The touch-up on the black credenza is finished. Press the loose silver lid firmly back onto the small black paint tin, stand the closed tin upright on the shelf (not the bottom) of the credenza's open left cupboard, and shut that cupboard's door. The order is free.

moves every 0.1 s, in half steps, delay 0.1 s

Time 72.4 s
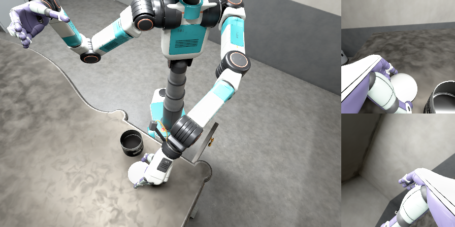C556 R427566361579493439438491422093t515490622i521603619m504605623r487605619l472601598e406647441 L485646294446583511520500598042t516494622i516408622m506464586r491469577l482468570e563606380

Lt501462491i503539496m500502496r500501496l502501496
Lt502465490i502535494m500502496r500501496l502500496
Lt502464489i502536493m501502496r500501496l501500496
L498506502t502462488i502537493m501501496r500501496l501500496
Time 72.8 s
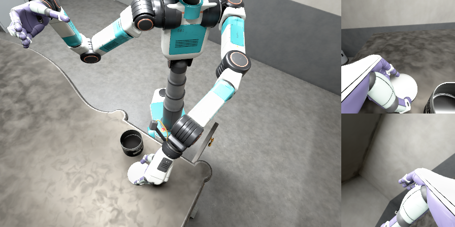C556 R427566361579493439438491422093t515490622i521603619m504605623r487605619l472601598e406647441 L485646294446583511520500598030t517486623i517417623m506467581r492470573l483469564e563606380

Li502538493m501501496r500501496l501500496
Lm500501496r500501496l501500496
Lm500501496r500501496
Lm500501496r500500496l500500498
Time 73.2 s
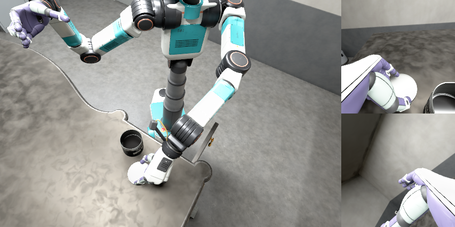C556 R427566361579493439438491422093t515490622i521603619m504605623r487605619l472601598e406647441 L485646294446583511520500598028t516486623i516417623m507468576r492471568l484469559e563606380

L500504500
L500490502m500500497r500500497l500500499
L500472504
L504452504m500499498r500500497
L511440507
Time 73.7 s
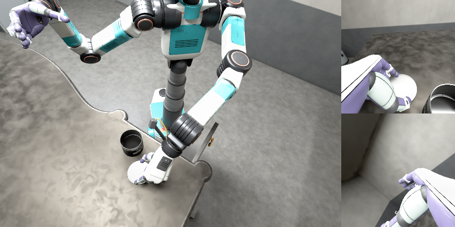C556 R427566360579493439438491422093t515490622i521603619m504605623r487605619l472601598e406647441 L485643294446583511520500598028t516486623i515417623m507469572r492472565l483469557e564604379

L513426513500498500500
L516420523500496500500
L516432547500490500500
L516452571500482500500
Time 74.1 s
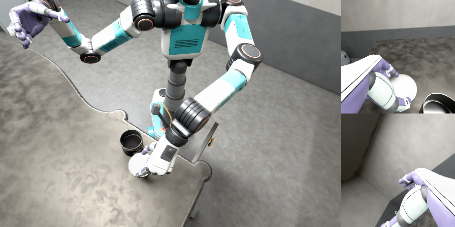C556 R427566360579493439438491422093t515490622i521603619m504605623r487605619l472601598e406647441 L487628297446583510518500598029t516486623i515417623m507468571r492472564l483469556e571596379

L512474575500482500500
L509488567502484500500
L504496550502488500500
L503496534500492500500
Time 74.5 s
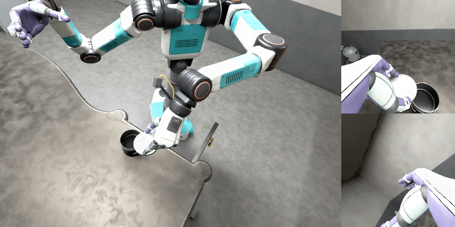C556 R427566361579493439438491422093t515490622i521603619m504605623r487605619l472601598e406647441 L490621312445583502505500600029t516486623i515417623m507468571r492472564l483469556e587587381

L503498518
hold
L500500500502500500500
hold
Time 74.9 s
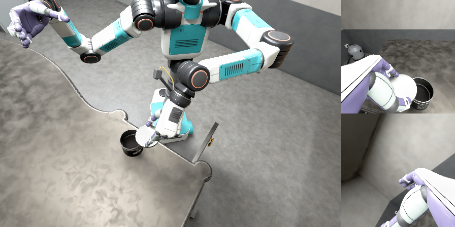C556 R427566361579493439438491422093t515490622i521603619m504605623r487605619l472601598e406647441 L491620316445583500501501600029t516486623i515417623m507468571r492472564l483469556e590585381

L496500500
L484502501500500504500
L470504504503500508500
L456508505503500512500
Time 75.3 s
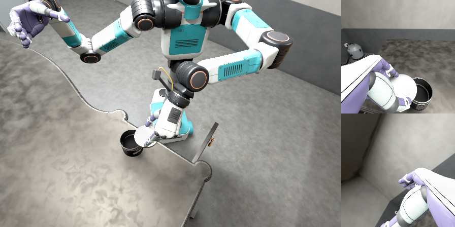C556 R427566361579493439438491422093t515490622i521603619m504605623r487605619l472601598e406647441 L489621316444583501501500600029t516486623i515417623m507468571r492472564l483469556e588586381

L450512504503500514500
L460520503501500512500
L474526502501500508500
L486526503500500504500
